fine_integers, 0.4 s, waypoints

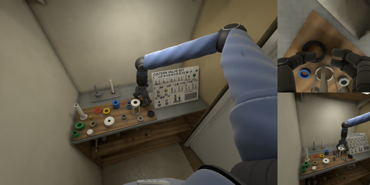R 696 -153 861, 0 0 -100, -78 -63 0, 38, tips 0 -31 158, 15 30 160, -15 29 160. Camera 138 -21 1543, 70 -14 -70, -19 -98 0
69590,-15281,86058,28356,-13510,-2,3755,0,-3052,15818,1517,2982,16003,-1517,2922,15993

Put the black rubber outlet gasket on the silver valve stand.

69392,-15030,84381,28356,-13511,-3,2366,0,-2500,15726,1517,2117,16001,-1517,2054,15987
